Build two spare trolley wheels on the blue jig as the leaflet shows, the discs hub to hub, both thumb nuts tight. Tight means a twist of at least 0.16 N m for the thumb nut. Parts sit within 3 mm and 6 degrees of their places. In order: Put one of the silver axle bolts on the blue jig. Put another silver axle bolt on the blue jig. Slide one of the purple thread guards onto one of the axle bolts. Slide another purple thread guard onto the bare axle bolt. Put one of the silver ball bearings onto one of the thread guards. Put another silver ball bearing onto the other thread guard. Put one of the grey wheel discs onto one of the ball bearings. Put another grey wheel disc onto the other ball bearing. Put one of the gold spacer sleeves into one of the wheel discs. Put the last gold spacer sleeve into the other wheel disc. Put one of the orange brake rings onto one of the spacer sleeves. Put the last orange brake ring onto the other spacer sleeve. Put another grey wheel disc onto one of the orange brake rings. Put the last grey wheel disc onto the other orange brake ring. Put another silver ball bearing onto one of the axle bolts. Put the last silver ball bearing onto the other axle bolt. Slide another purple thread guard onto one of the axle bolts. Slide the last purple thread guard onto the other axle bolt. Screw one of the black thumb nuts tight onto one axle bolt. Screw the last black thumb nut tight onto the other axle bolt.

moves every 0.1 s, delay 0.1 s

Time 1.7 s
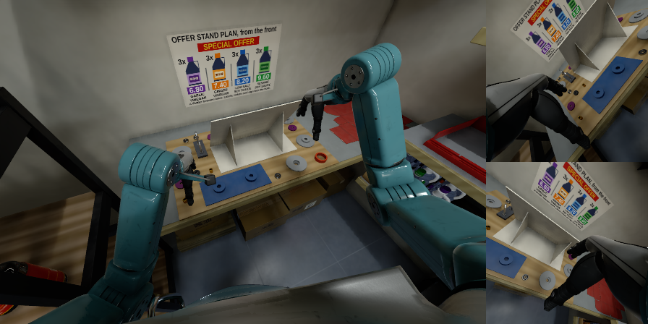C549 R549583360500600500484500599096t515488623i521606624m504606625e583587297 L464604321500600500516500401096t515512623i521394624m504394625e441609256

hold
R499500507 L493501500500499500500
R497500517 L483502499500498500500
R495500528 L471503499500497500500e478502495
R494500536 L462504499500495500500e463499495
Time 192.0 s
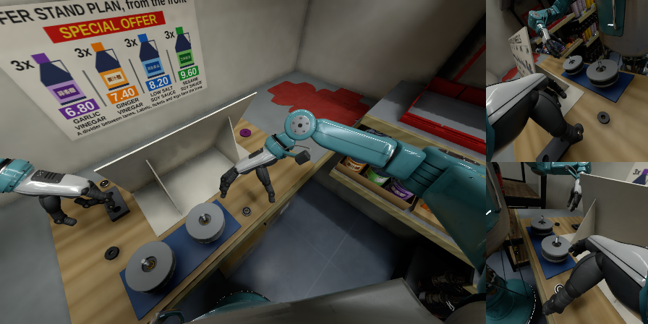C549 R503605310494588453401500513096t515483621i521611621m504611623e595570301 L410601297510597478409500458041t515492619i516416618m506456574e370564231

L472512528496482498500t500495491i500504492
L473513528496482498500t501495494i501505494
L473514528496482498500i501505497
L474514529497482497500t500499500i500501500
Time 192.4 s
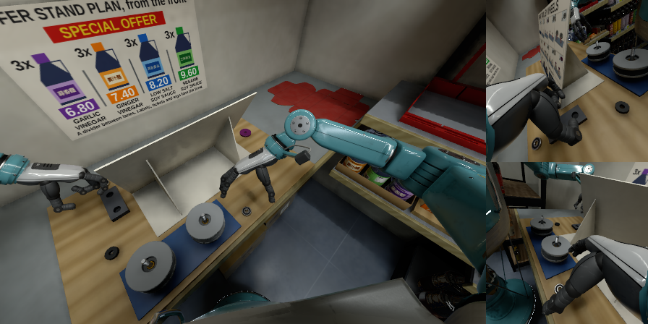C549 R503605310494588453401500513096t515483621i521611621m504611623e595570301 L398606309520595476423500436031t516484608i516422608m506456574e372568237

L475514529497481497500t500497499i500503499m500500499
L475515529497481497500t500498500i500501500m501500500
L475515529498482497500t500498499i500502499m501500500
L475514530498482497500m500500501
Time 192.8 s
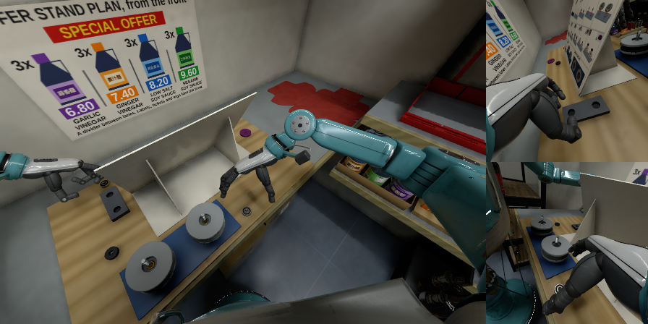C549 R503605310494588453401500513096t515483621i521611621m504611623e595570301 L388613321532592478443500418026t516482607i516425608m506456574e375571245

L475514531498481497500
L475514531498481496500
L478512527499483497500
L484509521500488498500
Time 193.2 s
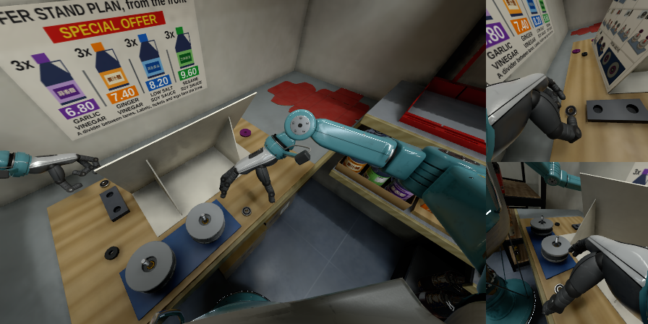C549 R503605310494588453401500513096t515483621i521611621m504611623e595570301 L378618334543589485468500405026t516481607i516425607m506456575e381571257

L490505514500492499500
L496502507
hold
L499500500
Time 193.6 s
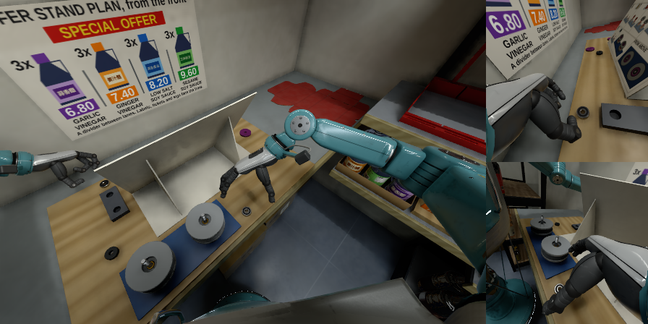C549 R503605310494588453401500513096t515483621i521611621m504611623e595570301 L374620339546588489477500403026t516481607i516425607m506456575e385567265

hold
hold
hold
hold
L507504498
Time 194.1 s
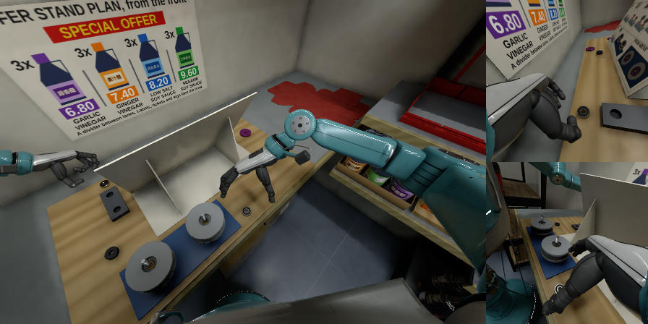C549 R503605310494588453401500513096t515483621i521611621m504611623e595570301 L374620339546588489477500403026t516481607i516425607m506456575e385567265

L514509497
L517514496
L516517496
L511517497
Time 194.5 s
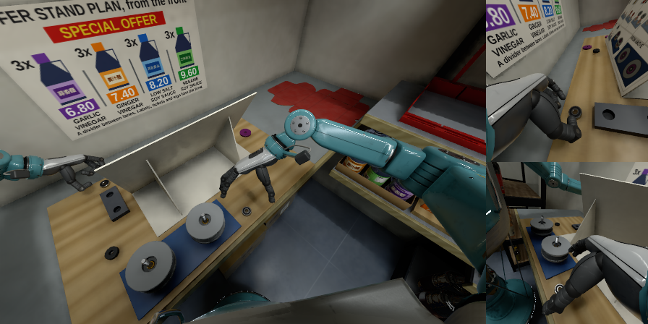C549 R503605310494588453401500513096t515483621i521611621m504611623e595570301 L380625338546588489477500403026t516481607i516425607m506456575e384573260

L506516499
L502513500
L501510500
hold
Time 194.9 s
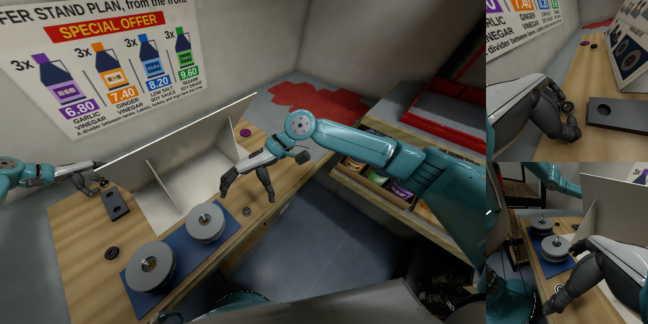C549 R503605310494588453401500513096t515483621i521611621m504611623e595570301 L382631337546588489477500403026t516481607i516425607m506456575e385576258

hold
hold
Lt501495500i501505500
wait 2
L500501500i500504500
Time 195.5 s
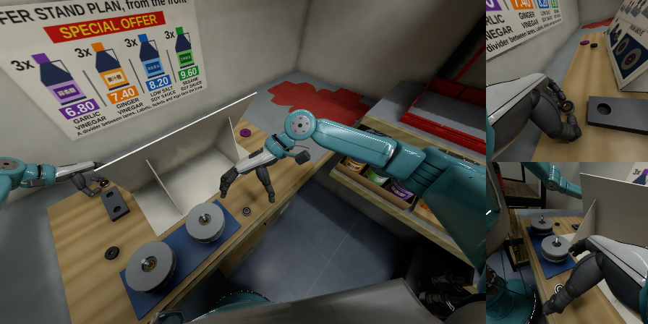C549 R503605310494588453401500513096t515483621i521611621m504611623e595570301 L382631337546588489477500403022t517479606i517429607m506456575e386576259

Li500504500
Lt499500500i500504500
Lt499504500i501504500
Li501504500
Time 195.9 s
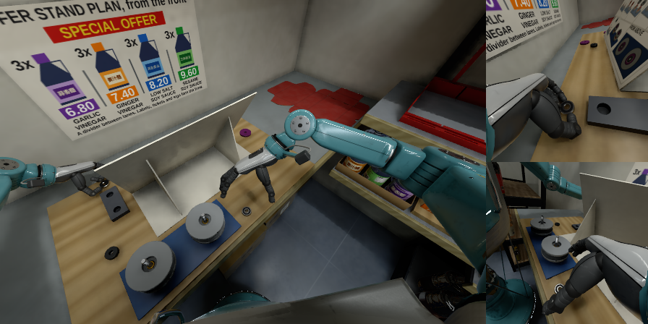C549 R503605310494588453401500513096t515483621i521611621m504611623e595570301 L382631337546588489477500403018t518477606i517433607m506456575e385576259

Li501504500
L500499499i500504500
L500497499i500504500
L499494500i500505500
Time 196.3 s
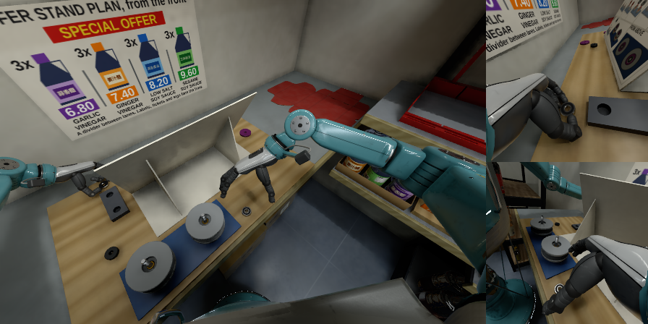C549 R503605310494588453401500513096t515483621i521611621m504611623e595570301 L382631337546588489477500403019t517481606i518437607m506456575e385576259

L500491501i499500500
L500489501t500497500i500501499m500500499
L500488500t500494499i501503498m500500497e494494494
L500487500t500493499i501505498
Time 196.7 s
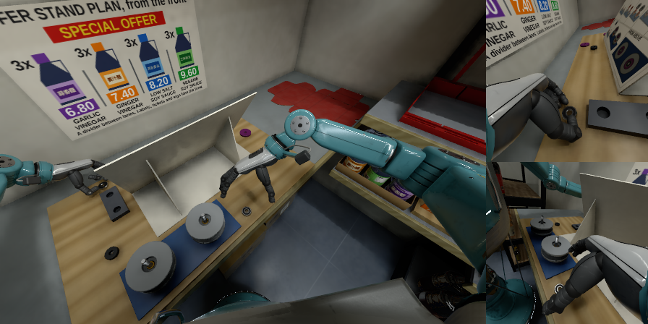C549 R503605310494588453401500513096t515483621i521611621m504611623e595570301 L382628337546588489477500403018t517481606i518439607m506456574e384576257

L500490500t500498500i500503501m500500501
R500501500 Lt501496501i500503502
Lt501496501i500503502
Lt501495500i501505500
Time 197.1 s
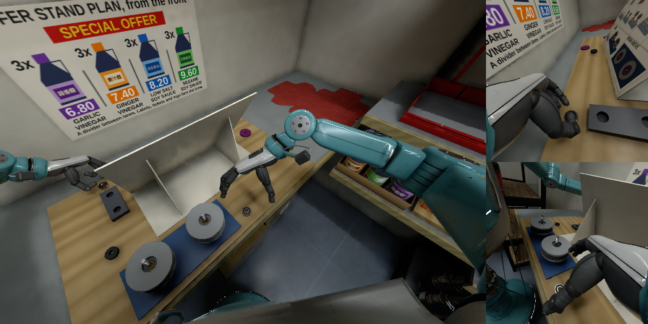C549 R503605310494588453401500513096t515483621i521611621m504611623e595570301 L382624337546588489477500403009t517474607i519444608m506457574e382574256

Lt500495500
Lt500495500
Lt500495500i500502500
L498499500t500499500i498490500
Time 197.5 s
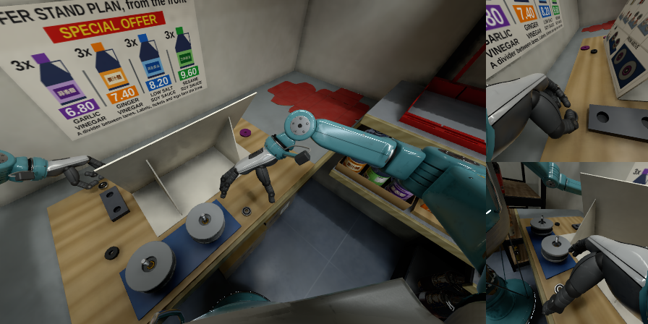C549 R503605310494588453401500513096t515483621i521611621m504611623e595570301 L382624337546588489477500403002t517469607i520448608m506456574e382574256

L495496501
L492494502t500501500i499492500
L490494503t500506500i499492500
L490495502t500504500i500496500
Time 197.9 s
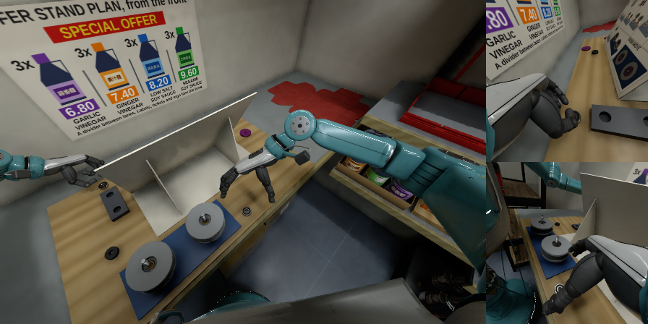C549 R503605310494588453401500513096t515483621i521611621m504611623e595570301 L380623338546588489477500403005t518467607i518439608m506456574e383573258

L490494502t500509501i499491500
L493495502t499510501i499489500
Lt499509501
L499500500t499506500i499495500
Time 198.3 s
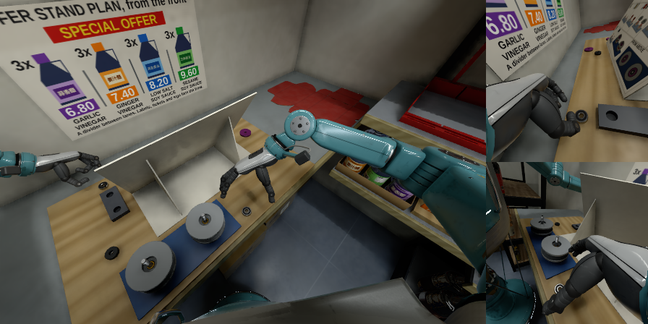C549 R503605310494588453401500513096t515483621i521611621m504611623e595570301 L376620339546588489477500403018t517476607i517430608m506456574e384569262

Lt499502499
hold
hold
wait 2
L505504497
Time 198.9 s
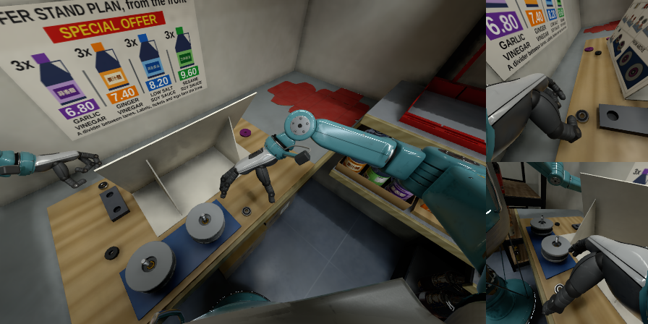C549 R503605310494588453401500513096t515483621i521611621m504611623e595570301 L376620338546588489477500403026t516481607i516425608m506456574e384569262

L511510493
L513515492
L511518494
L507518496
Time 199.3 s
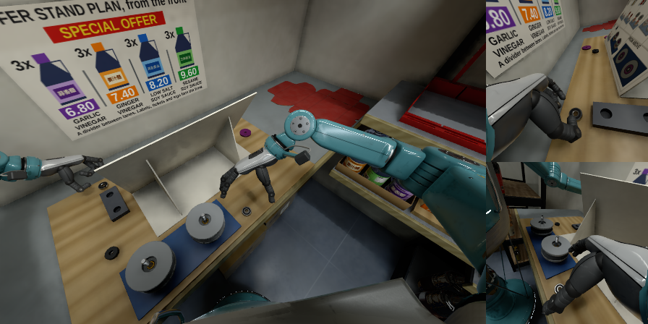C549 R503605310494588453401500513096t515483621i521611621m504611623e595570301 L380624336546588489477500403026t516481607i516425608m506456574e382573257

L505516498
L502511499
L501508499
L500505500
